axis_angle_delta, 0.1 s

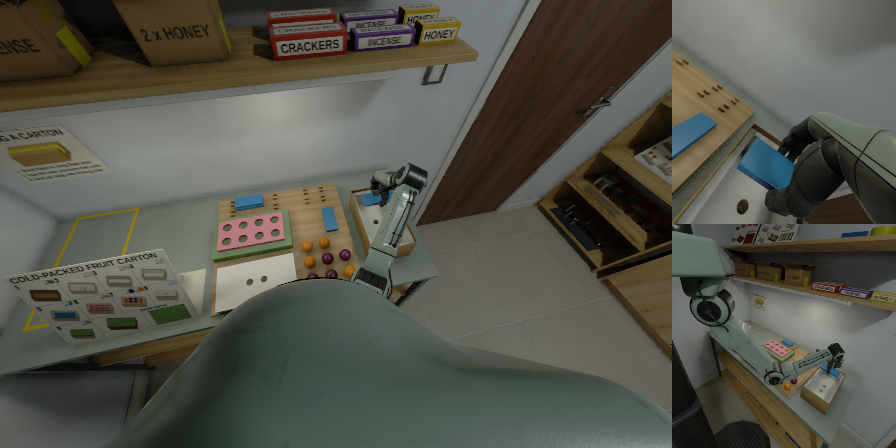R 636 -302 170, 2 0 -100, 100 1 2, 52, tips 19 18 149, 31 89 150, 8 89 150, -14 51 69. Base. Head -12 57. Camera 98 -15 871, 53 -11 -84, -20 -98 0

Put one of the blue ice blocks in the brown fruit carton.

position: 0.1 -0.2 -1.5; rotation: 0.01 0.00 1.00 1.5; gripper: 3.7; thumb: 0.0 0.6 0.0; index: 0.0 -0.3 -0.1; middle: 0.0 -0.3 -0.1; ring: 0.0 -0.1 0.2
base: 0.0 0.0 0.0
head: -0.1 0.0
